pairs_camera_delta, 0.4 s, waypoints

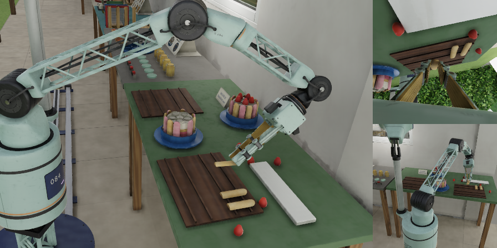R 175 109 1202, -73 68 4, 13 20 -97, 25. Base. Camera 743, 7 -88 -47

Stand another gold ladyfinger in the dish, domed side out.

position x=-6 y=-63 z=+67 rotation rx=-19.9 ry=+17.3 rz=-4.1 grip=-4 | base forward=+0 left=+0 turn_left=+0.0
